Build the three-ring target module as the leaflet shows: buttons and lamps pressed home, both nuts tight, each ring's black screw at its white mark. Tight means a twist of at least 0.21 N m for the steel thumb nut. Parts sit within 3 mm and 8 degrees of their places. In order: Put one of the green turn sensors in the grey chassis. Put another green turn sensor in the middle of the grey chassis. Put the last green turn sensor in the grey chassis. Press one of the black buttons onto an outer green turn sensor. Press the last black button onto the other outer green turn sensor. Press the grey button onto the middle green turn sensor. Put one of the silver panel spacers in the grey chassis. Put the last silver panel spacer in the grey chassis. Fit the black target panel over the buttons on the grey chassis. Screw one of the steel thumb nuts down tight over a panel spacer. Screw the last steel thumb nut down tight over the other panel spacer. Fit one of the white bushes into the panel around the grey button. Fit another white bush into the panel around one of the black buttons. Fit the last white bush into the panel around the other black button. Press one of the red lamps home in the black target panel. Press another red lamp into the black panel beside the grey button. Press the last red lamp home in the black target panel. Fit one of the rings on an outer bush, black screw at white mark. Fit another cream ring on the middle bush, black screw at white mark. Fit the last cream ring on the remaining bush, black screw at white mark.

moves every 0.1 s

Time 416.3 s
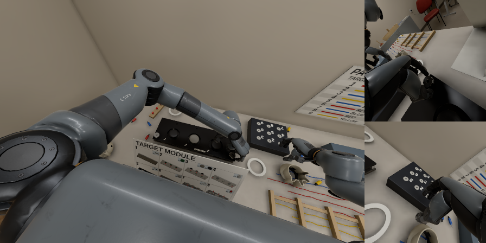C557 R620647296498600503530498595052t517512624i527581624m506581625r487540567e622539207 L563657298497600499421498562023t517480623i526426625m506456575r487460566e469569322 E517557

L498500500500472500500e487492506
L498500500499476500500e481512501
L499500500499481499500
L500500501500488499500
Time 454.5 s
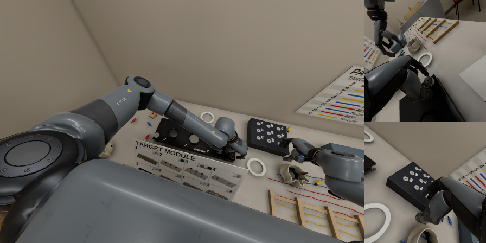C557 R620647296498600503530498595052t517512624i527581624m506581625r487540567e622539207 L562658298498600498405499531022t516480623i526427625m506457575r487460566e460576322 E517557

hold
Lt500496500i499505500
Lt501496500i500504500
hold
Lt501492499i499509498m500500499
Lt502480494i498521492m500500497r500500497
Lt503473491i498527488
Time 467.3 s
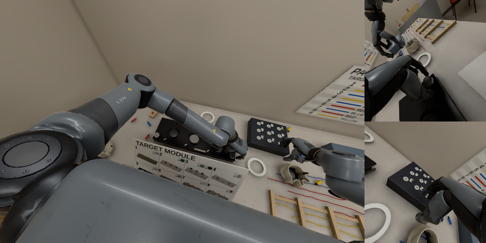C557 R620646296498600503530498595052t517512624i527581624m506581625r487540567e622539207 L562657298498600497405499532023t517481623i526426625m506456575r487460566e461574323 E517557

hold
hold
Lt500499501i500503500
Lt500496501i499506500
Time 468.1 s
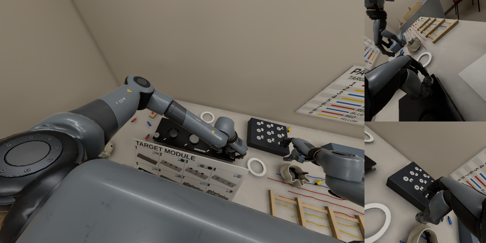C557 R620646296498600503530498595052t517512624i527581624m506581625r487540567e622539207 L562658298498600498405499531015t517476624i525432625m506456575r487460566e460575322 E517557

Lt502483495i499518494m500500497r500500497
L500499500500505500500t502480495i498520493
L501499499500511500500t502484496i499518494m500500497r500500497
L502500499500517500500m500500497r500500497
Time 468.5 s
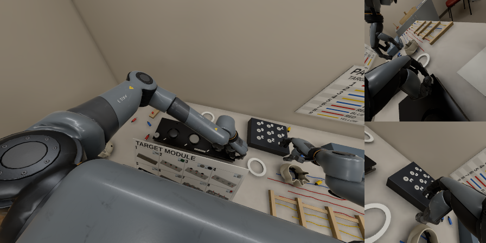C557 R620646296498600503530498595052t517512624i527581624m506581625r487540567e622539207 L563658298498600498409499542011t515473623i525434625m506456571r487460563e463572323 E517557

L501499499500521500500t503490497i499512496m500500497r500500497
L500499499501523500500t502496499i500505499m500500497r500500497
L499500499500524500500t502497499m500500497r500500497
L499500499500524501500i500505499m500500497r500499498
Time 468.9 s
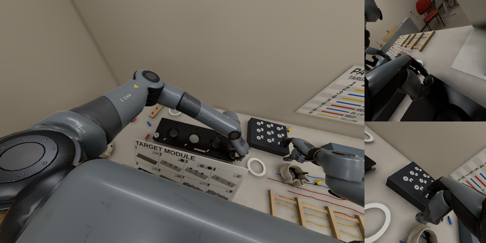C557 R620646296498600503530498595052t517512624i527581624m506581625r487540567e622539207 L563658298498600499429499570010t516472623i525435625m506456567r487460559e469570322 E517557

L499499499500524501500t500497500
L499500499500524500500m500499499r500498499
L500500499500524500500t500496499i499507498m500499499
L499500500500524500500t501497500i500505499
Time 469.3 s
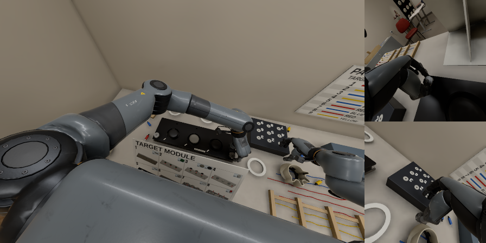C557 R620646296498600503530498595052t517512624i527581624m506581625r487540567e622539207 L563658297497600499459500591011t516472623i525435625m506455565r487458558e475575318 E517557

L499500500500524500500t501499500i500503500m500500501r500500501
L499500500501524500500i500504499m500500502r500501502e524499487
L499500500501524501500
L499500500501524501500m500500502r500501502
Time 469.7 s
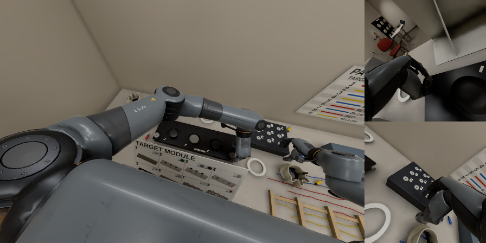C557 R620647296498600503530498595052t517512624i527581624m506581625r487540567e622539207 L563658297497600500490499600011t516473623i525434625m506455567r487459559e485576311 E517557

L499500500500523500500
L499500501500523500500
L499500501501523500500
L499500501501520500500t500499500
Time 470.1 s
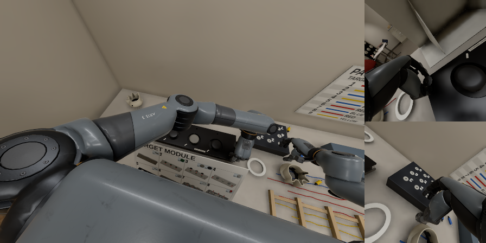C557 R620647296498600503530498595052t517512624i527581624m506581625r487540567e622539207 L564658296498600501529499596012t516473623i525433625m506456568r487459560e495577303 E517557

L499500501501515500500t500498500
L499500502501508500500t500497499i499507498
L499500502m500500499r500499499
hold
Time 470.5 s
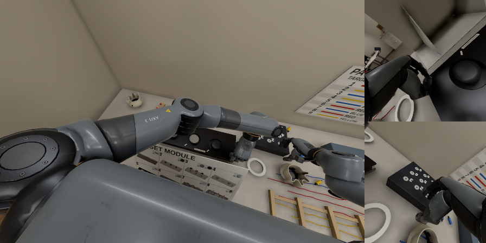C557 R620647296498600503530498595052t517512624i527581624m506581625r487540567e622539207 L563658296498600502539499592011t515472623i525434625m506456568r487459560e498577300 E517557

Lt501496499i499508498m500500498
L500500500500500500500t502494499i499510498m500500498r500500498
Lm500500498r500499498
Lm500500498r500499498
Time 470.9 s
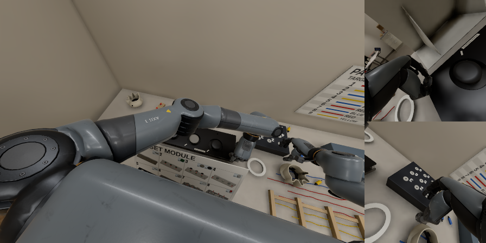C557 R620647296498600503530498595052t517512624i527581624m506581625r487540567e622539207 L563658296498600501539500592011t515472623i525435625m506455565r486457558e499577299 E517557

hold
L500500500500500500500r500500499
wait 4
Lt501497499i500504499
Lt500499500i500501500
Lt500501500i500499500
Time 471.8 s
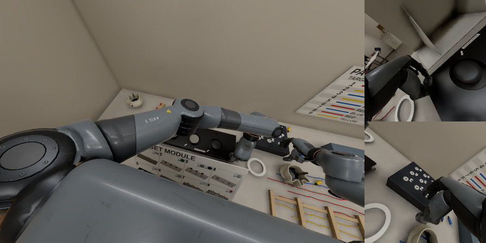C557 R620647296498600503530498595052t517512624i527581624m506581625r487540567e622539207 L563658296498600501539500592013t515474623i525434625m506456564r486457557e499577299 E517557

Lt500502500i500498500
Lt500502500i500498500
Lt500503500i500498500
Lt501506500i501493500m500501504r500501504
Lm500501507r500502506
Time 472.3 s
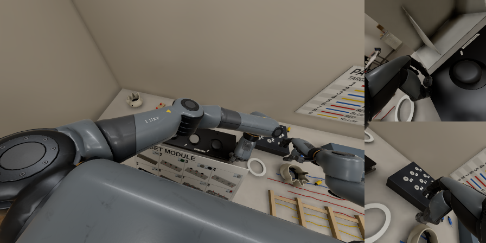C557 R620647296498600503530498595052t517512624i527581624m506581625r487540567e622539207 L563658296498600501539500592019t516478623i526429625m506456566r487458559e499577299 E517557

Li500496500m500501507r500502507
Lm500500506r500501505
L499500501500496500500r500500504
L499499502501489500500t501501501m500499503
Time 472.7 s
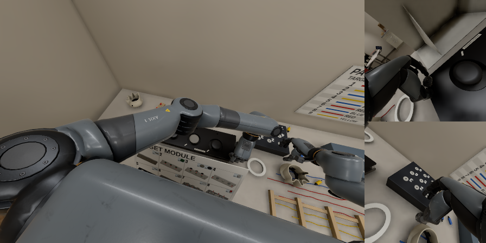C557 R620647296498600503530498595052t517512624i527581624m506581625r487540567e622539207 L563658296498600502535499594023t516481623i526427625m506457573r487460566e498577300 E517557

L500499503501481500500
L500500502500475500500
L500500501499471500500e473501522
L500500501499470500500
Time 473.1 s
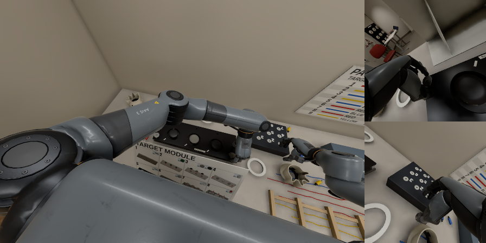C557 R620647296498600503530498595052t517512624i527581624m506581625r487540567e622539207 L563658297497600501497499600024t517481624i526427625m506456575r487459566e488578308 E517557

L501500501500470500500
L500500501500469499500
L499500501500469499500e470497518
L499500501499470499500
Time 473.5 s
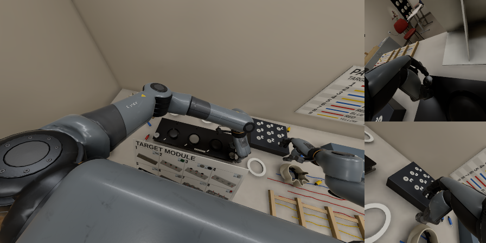C557 R620647296498600503530498595052t517512624i527581624m506581625r487540567e622539207 L563658297497600500452498587024t517481624i526427625m506456575r487459566e476577317 E517557

L499500502500470499500
L499500502500470500500e481487512
L500500501500469500500
L499501501500469500500
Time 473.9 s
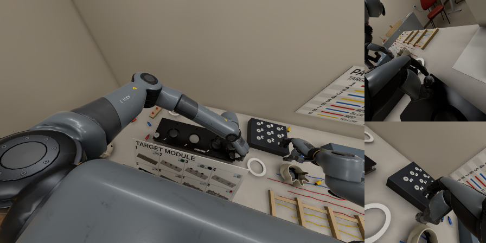C557 R620647296498600503530498595052t517512624i527581624m506581625r487540567e622539207 L563658298497600499417498556024t517481624i526427625m506456575r487459566e467572322 E517557

L499500500500473499500
L499500499500479499500
L499500499500486500500
L500500500500494500500
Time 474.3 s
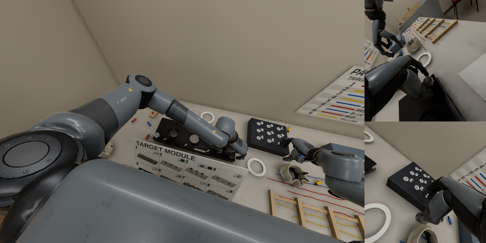C557 R620647296498600503530498595052t517512624i527581624m506581625r487540567e622539207 L563658298498600498405499532024t517481624i526427625m506456575r487459566e461574323 E517557

hold
hold
hold
Lt500494500i500506500
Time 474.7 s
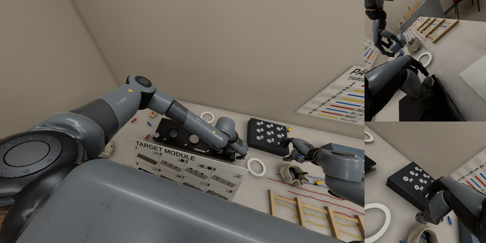C557 R620647296498600503530498595052t517512624i527581624m506581625r487540567e622539207 L563658298498600498405499532024t517481624i526427625m506456575r487459566e461575322 E517557

hold
Lt500494500i500506500
Lt500496499i500504499
Lt501489497i499510497m500500498r500500498
Lt501487497i499511497m500500497r500500497
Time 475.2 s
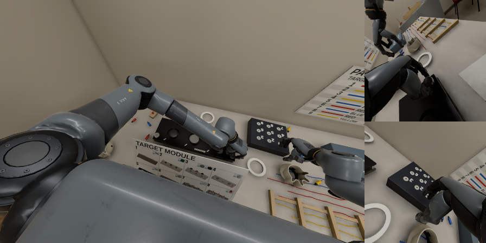C557 R620647296498600503530498595052t517512624i527581624m506581625r487540567e622539207 L563658298498600498405499532015t517476624i525434625m506456574r487459566e461575322 E517557

L500500500500502499500t501490498i500508498
L500499500500508499500t501490498i499508498m500500497r500500497
L500500500500515500500m500500497r500500497
L500500500500520501500t501493499m500500497e520480501
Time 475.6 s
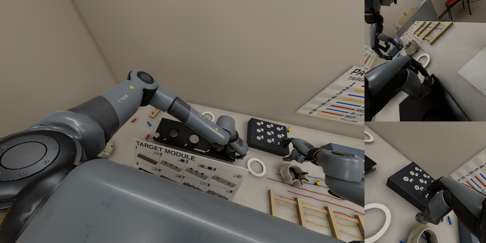C557 R620647296498600503530498595052t517512624i527581624m506581625r487540567e622539207 L563658298499600498410500543010t516472623i525436624m506456570r487459562e465570323 E517557

L500500500500522501500t501495499m500500497r500500497
L500500499500523500500m500500497
L499500498500524500500i500506499m500500497r500499497
L499500499500524500500t500496499m500500497
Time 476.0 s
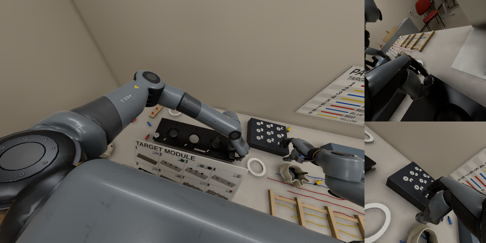C557 R620647296498600503530498595052t517512624i527581624m506581625r487540567e622539207 L563658298498600499429499571010t516472623i525435625m506456567r487459559e470571321 E517557

L499500499500525501500t501497500i500505499
L499500498500525501500t501499500i500504499m500500499r500499500
L499500499500524500500i500503499m500500502r500500502
L499500499500523500500t501499500m500500503e522502489
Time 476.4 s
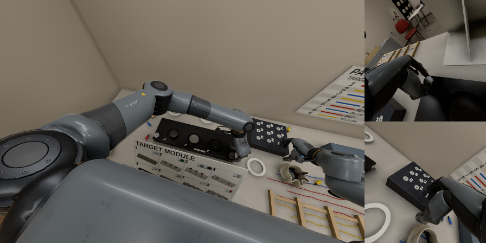C557 R620647296498600503530498595052t517512624i527581624m506581625r487540567e622539207 L563658297498600499460500592011t516473623i525435625m506456565r487458558e476576317 E517557

L499500500500523500500t501500500i500502500m500500504r500501503
L499500500500524500500m500500503r500501503
L499500500501524501500i500502500m500500503r500501503
L499500500501524500500m500500503r500500503
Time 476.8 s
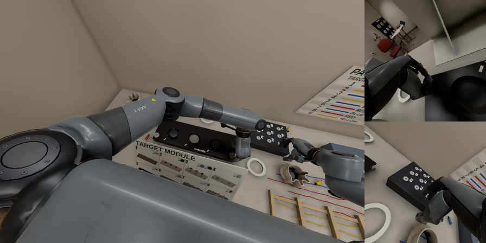C557 R620647296498600503530498595052t517512624i527581624m506581625r487540567e622539207 L563658297497600500495500600012t517473623i525434625m506456569r487459562e487577310 E517557

L499499500501524500500
L499500500500523500500m500500502r500500502
L500500500500521500500m500500502
L500500500501517500500
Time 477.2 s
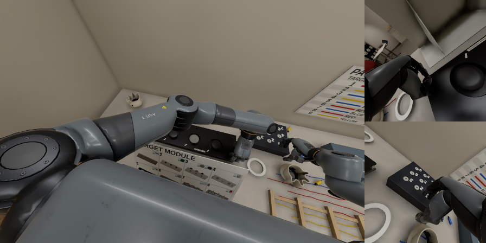C557 R620647296498600503530498595052t517512624i527581624m506581625r487540567e622539207 L563658297498600501530500595012t517473623i525434625m506456572r487459564e496577302 E517557

L500500500501511501500r500500501
hold
hold
hold
hold
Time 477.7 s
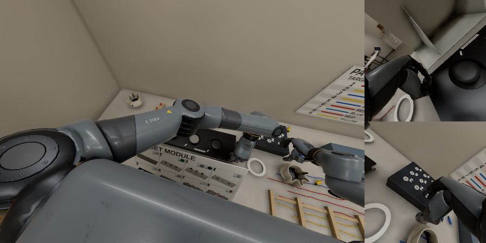C557 R620647296498600503530498595052t517512624i527581624m506581625r487540567e622539207 L563658296497600502539499592012t517474623i525434625m506456573r487459565e499577299 E517557

Lt500501500i500500499m500500501
Lt500505500i501496499r500500501
Lt500507500i501493500m500500502
Lt500506500m500500501
hold
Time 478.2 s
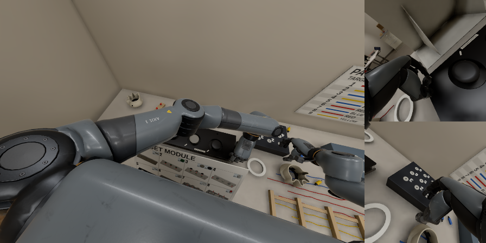C557 R620647296498600503530498595052t517512624i527581624m506581625r487540567e622539207 L563658296497600502539499592021t517479623i526428625m506456575r487459566e499577298 E517557

hold
hold
L500500500500499500500
L499500500500493499500e493497510
L499500500500486499500
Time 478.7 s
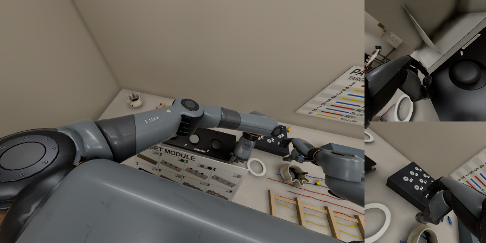C557 R620647296498600503530498595052t517512624i527581624m506581625r487540567e622539207 L563658297498600502535499594023t517480623i526427625m506456575r487459566e498576300 E517557

L499500501500478500500
L499500501500472500500
L500500501500470500500e470500526
L500500500499470499500
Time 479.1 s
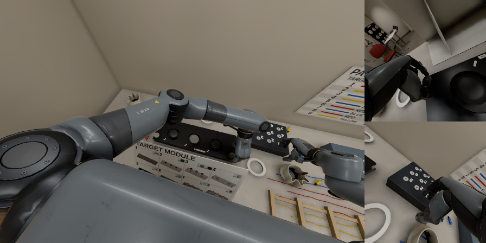C557 R620647296498600503530498595052t517512624i527581624m506581625r487540567e622539207 L563658297497600502497498600023t517481623i526427625m506456575r487459566e487576310 E517557

L500499501499469499500
L500500501499469500500e472495517
L499500501500470500500
L499500502500470499500
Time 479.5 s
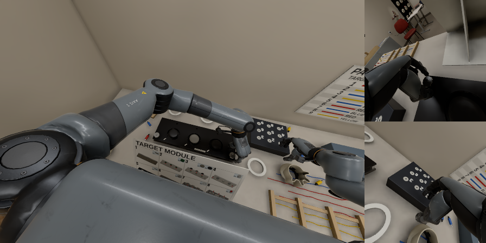C557 R620646296498600503530498595052t517512624i527581624m506581625r487540567e622539207 L563658297497600500452498588023t517481623i526426625m506456575r487459566e475574318 E517557

L499500502500470499500
L499500502500470500500e488480511
L500501501500472500500
L500500500500474499500e489491505
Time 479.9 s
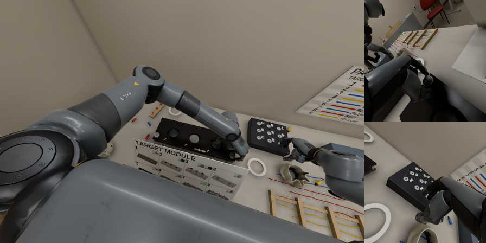C557 R620646296498600503530498595052t517512624i527581624m506581625r487540567e622539207 L563658298497600499418498558023t517481623i526426625m506456575r487459566e469566323 E517557

L499500499500477499500e481511502
L498500499500480500500
L499500500500487500500
L500500501500494499500
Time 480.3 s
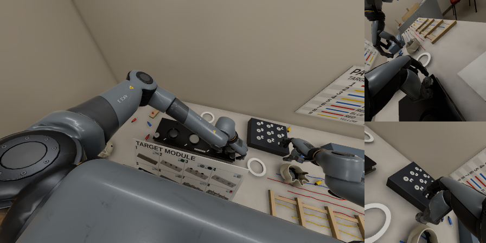C557 R620647296498600503530498595052t517512624i527581624m506581625r487540567e622539207 L562658297498600498405498532023t517481623i526426625m506456575r487459566e462572323 E517557

hold
hold
Lt500499500i500502500
Lt500494500i499506500
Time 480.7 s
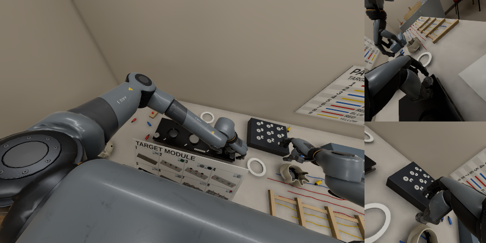C557 R620647296498600503530498595052t517512624i527581624m506581625r487540567e622539207 L562658298498600498405499531023t517481623i526426625m506456575r487459566e461573323 E517557

Li499506500
Li500506500
Lt500500499i500502499
Lt501489497i499513496m500500498r500500499
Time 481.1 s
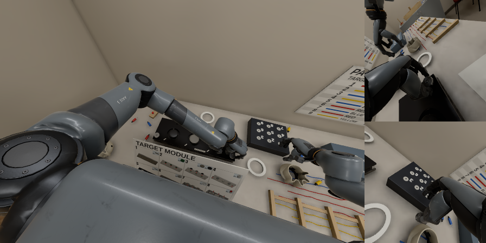C557 R620647296498600503530498595052t517512624i527581624m506581625r487540567e622539207 L562658298498600498405499531016t517476623i525433625m506456575r487459566e461573323 E517557

Lt502478494i498522492m500500497r500500497
L500500499500504500500t503472491i498527489
L500500499500509500500t503472491i498527488m500500497r500500497
L500500499500515500500t505477492i498523490m500500497r500500497
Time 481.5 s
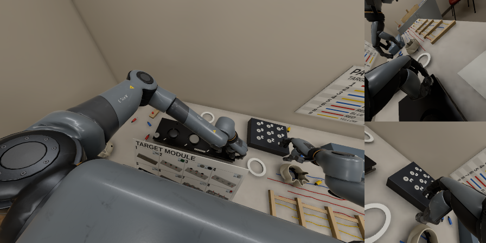C557 R620647296498600503530498595052t517512624i527581624m506581625r487540567e622539207 L562658297498600498407499537009t514471622i525437624m506456572r487459563e464570323 E517557

L500500500500520501500t505485496i499516494m500500497
L500499500500523501500t506494499i499508498m500500497r500500497
L499499498500524500500t505499501i500503500m500500497
L498499497500524500500t504501501i500502500m500500497r500499497
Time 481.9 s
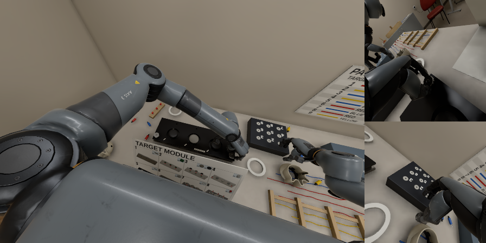C557 R620647296498600503530498595052t517512624i527581624m506581625r487540567e621539207 L563658298498600499424499565009t516471623i525437624m506456568r487459560e470567322 E517557

L498499498499524501500t502500500i500501500r500499499
L498500497499524501500t501500500m500500501r500499500
L499500498500524500500r500500502
L499500499501524500500m500500502
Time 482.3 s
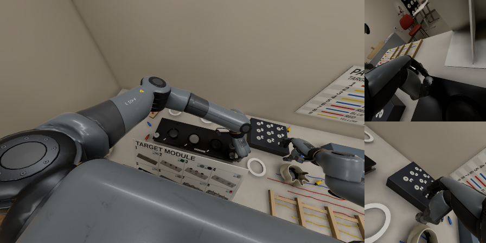C557 R620647296498600503530498595052t517512624i527581624m506581625r487540567e622539207 L563658297498600499453500588012t517474623i525435625m506456567r487458559e475574318 E517557

L499500500501524500500t501499500i500502500m500500502r500501502
L500500500500524500500i500501500m500500502r500501502e523501487
L500500500500524501500t499500500m500500503r500501503
L500500500500523501500t499499500i500503499
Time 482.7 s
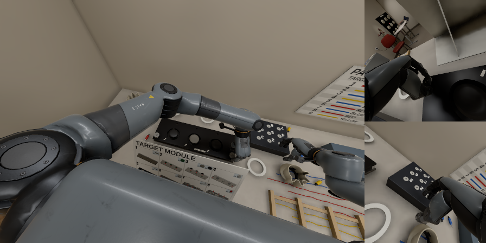C557 R620646296498600503530498595052t517512624i527581624m506581625r487540567e622539207 L563658297498600500488500599012t518474623i525434625m506456570r487459562e485575312 E517557

L500500500501523500500m500500502r500500502
L499500499501524500500m500500502
L499500499500524500500i500502500r500500501
L500500500500521500500r500500501
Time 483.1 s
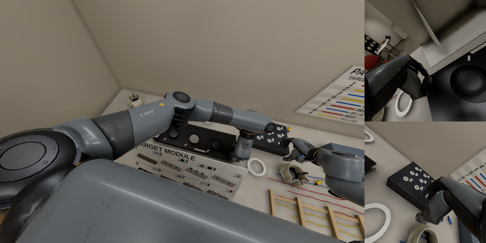C557 R620646296498600503530498595052t517512624i527581624m506581625r487540567e622539207 L563658296498600501524500597013t517474624i525435625m506456572r487459564e494576304 E517557

L500500500501516500500r500500501
L499500500501510501500m500500501r500500501
L499500500
Lt500499500
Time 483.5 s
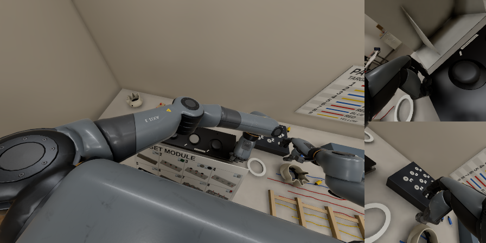C557 R620647296498600503530498595052t517512624i527581624m506581625r487540567e622539207 L563658296498600502540499592013t517474624i525435625m506456573r487459565e499576300 E517557

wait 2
Li500501500
Lt500500499i500499500
Lt500501500
Lt500502500i500498500
Lt500503500i500498500
Lt500504500i500496500
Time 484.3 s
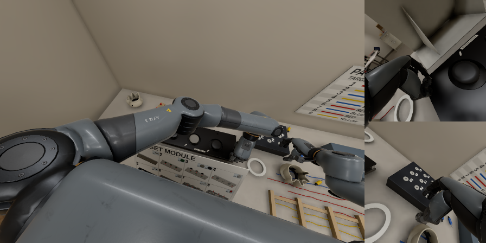C557 R620647296498600503530498595052t517512624i527581624m506581625r487540567e622539207 L563658296498600502539499592016t516477624i525432626m506456573r487459565e499576300 E517557

Lt500506500i500493500r500500501
Lt500504500m500500501
Li500497499r500500501
Lm500500501
Lr500500501
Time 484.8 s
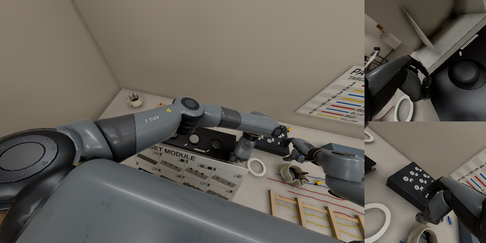C557 R620647296498600503530498595052t517512624i527581624m506581625r487540567e622539207 L563658296498600502539499592024t516481624i526426625m506456574r487460566e499576300 E517557

hold
L500500500500496499500
L500500500500489499500
L500500501500480500500
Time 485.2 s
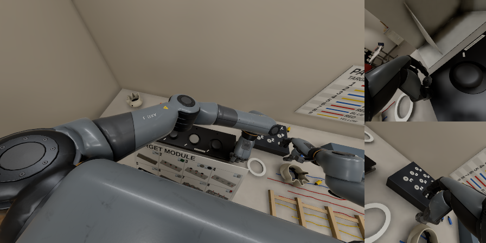C557 R620647296498600503530498595052t517512624i527581624m506581625r487540567e622539207 L563658296498600502528499596024t516481624i526426625m506456574r487460567e496576302 E517557

L500500501500474500500
L500500501499471500500
L500500501499470499500
L500500502500469499500
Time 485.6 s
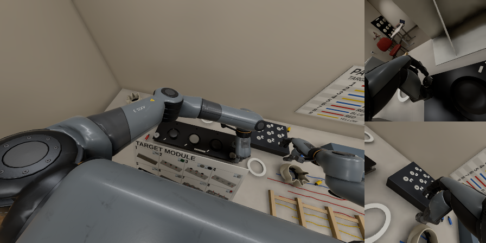C557 R620647296498600503530498595052t517512624i527581624m506581625r487540567e622539207 L563658297497600501484499599024t516481624i526426625m506456574r487459567e484578311 E517557

L500500501500469500500
L499500501500470500500
L499500501500470499500
L499500501500469499500e476492513
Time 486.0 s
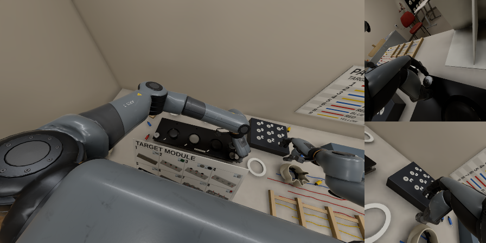C557 R620647296498600503530498595052t517512624i527581624m506581625r487540567e622539207 L563658297497600500446498584024t516481624i526426625m506456574r487459567e472577318 E517557

L499500502500470500500
L500500502500470500500
L500501501500469499500
L499501500500473499500
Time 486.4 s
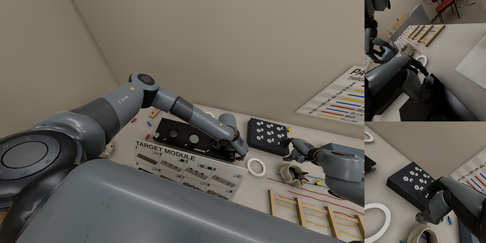C557 R620647296498600503530498595052t517512624i527581624m506581625r487540567e622539207 L563658298497600499414498550024t516481623i526426625m506456574r487460567e464573322 E517557

L499500499499480499500
L499500500500487500500
L500500500500494500500
hold
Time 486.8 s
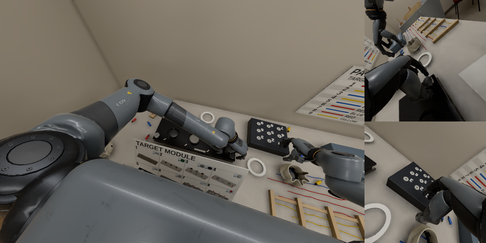C557 R620647296498600503530498595052t517512624i527581624m506581625r487540567e622539207 L563658297498600498405499531024t516481623i526426625m506456574r487460567e460578322 E517557

hold
Lt500499500
L499500500t501495500i500504500
hold
Lt500495500
